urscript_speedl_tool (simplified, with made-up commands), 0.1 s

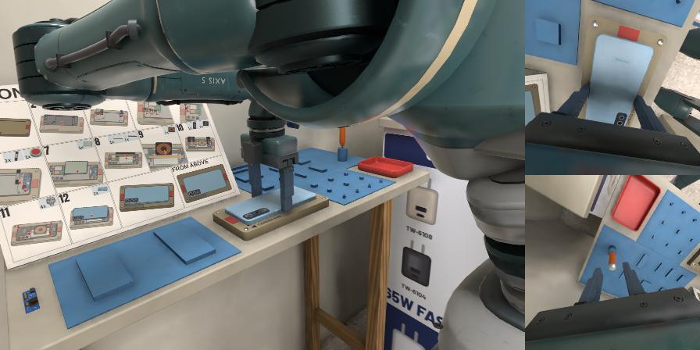R 209 118 909, 0 100 0, -21 0 -98, 36. L 1 242 594, 0 100 0, 61 0 -79, 79. Base. Camera 271, -2 31 95, 100 6 0

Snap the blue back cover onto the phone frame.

right: speedl(in_tool([0.000, 0.000, 0.000, 0.00, 0.00, 0.00]), a=5)
right: rq_move(171)
left: speedl(in_tool([0.001, -0.010, 0.010, 0.00, 0.00, 0.00]), a=5)
left: rq_move(90)
set_base([0.000, 0.000, 0.00])
